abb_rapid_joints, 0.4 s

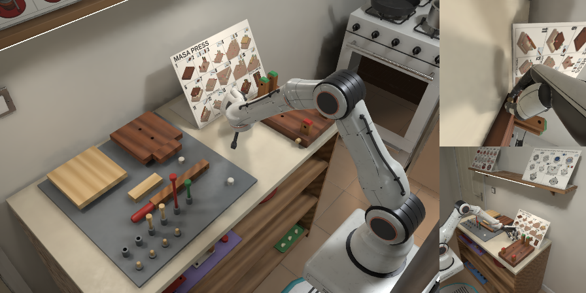R joints 0 36 100 -109 45 45, 746 -190 30, 0 -81 -58, 100 5 -6, 2, tips 22 50 176, 23 83 177, 9 64 89, -15 60 80, -31 59 73. Torso joints 480. Base. Camera -50 762 1070, 50 -50 -71, -70 -71 1
MoveAbsJ [0.1,35.6,99.9,-109.0,45.0,45.1], vmax, fine, tool0;
g_MoveTo 2.0;
Set_thumb [22.2,50.3,176.0];
Set_index [23.0,82.8,177.5];
Set_middle [9.4,64.3,89.4];
Set_ring [-14.5,60.2,79.8];
Set_little [-30.9,59.0,72.6];
Set_torso [480.0];
Set_base [0.0,0.0,0.0];

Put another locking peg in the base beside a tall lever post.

MoveAbsJ [0.1,35.6,100.0,-109.4,44.9,45.4], vmax, fine, tool0;
g_MoveTo 2.8;
Set_thumb [22.2,49.3,176.0];
Set_index [22.8,84.0,177.5];
Set_middle [9.3,63.7,89.7];
Set_ring [-14.9,60.6,79.7];
Set_little [-30.0,58.6,73.1];
Set_base [0.0,-0.2,0.0];
